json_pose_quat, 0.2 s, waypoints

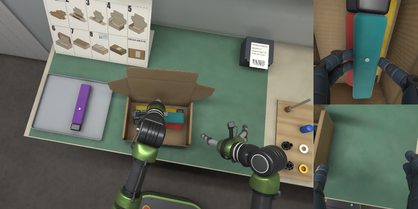R 556 -97 898, 50 1 -87, 31 -94 17, 126, tips 0 -75 145, 12 74 146, -12 74 147. L 588 152 824, 14 -6 -99, 99 11 13, 38, tips 0 29 144, 12 -27 146, -12 -27 146. Base. Camera 391 128 1760, 25 4 -97, 19 -98 1
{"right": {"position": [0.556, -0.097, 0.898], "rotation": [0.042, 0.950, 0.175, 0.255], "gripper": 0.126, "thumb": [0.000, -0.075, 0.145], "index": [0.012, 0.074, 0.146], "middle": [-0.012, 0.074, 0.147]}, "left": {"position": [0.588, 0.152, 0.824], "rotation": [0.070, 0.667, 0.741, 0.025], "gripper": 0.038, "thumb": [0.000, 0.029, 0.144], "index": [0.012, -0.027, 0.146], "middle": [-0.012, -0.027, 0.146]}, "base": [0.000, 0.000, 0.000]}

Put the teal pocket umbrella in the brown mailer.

{"right": {"position": [0.557, -0.097, 0.897], "rotation": [0.042, 0.950, 0.175, 0.254], "thumb": [0.000, -0.076, 0.146]}, "left": {"position": [0.586, 0.157, 0.815], "rotation": [0.066, 0.668, 0.741, 0.024], "gripper": 0.023, "thumb": [0.000, 0.008, 0.138], "index": [0.012, -0.009, 0.141], "middle": [-0.012, -0.010, 0.141]}}
